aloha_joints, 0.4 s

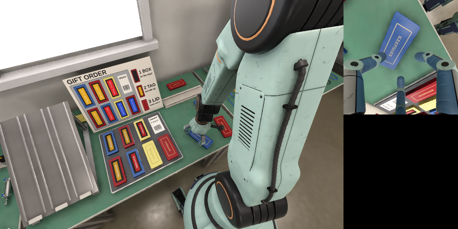R joints 17 14 146 13 12 -137, 248 -79 875, 1 1 -100, -30 95 0, 65, tips 0 -41 147, 35 20 147, -35 20 147. Torso joints 278. Base. Head -28 56. Camera 35 176 1516, 49 -26 -83, -47 -88 0
[0.291, 0.252, 2.552, 0.221, 0.209, -2.384, 0.46, 0.000, -0.041, 0.147, 0.035, 0.020, 0.147, -0.035, 0.020, 0.147, 0.278, 0.000, 0.000, 0.000, -0.490, 0.977]

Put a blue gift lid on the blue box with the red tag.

[0.346, 0.326, 2.558, 0.338, 0.135, -2.575, 0.65, 0.000, -0.054, 0.147, 0.047, 0.027, 0.147, -0.048, 0.027, 0.147, 0.278, 0.000, 0.000, 0.000, -0.490, 0.977]
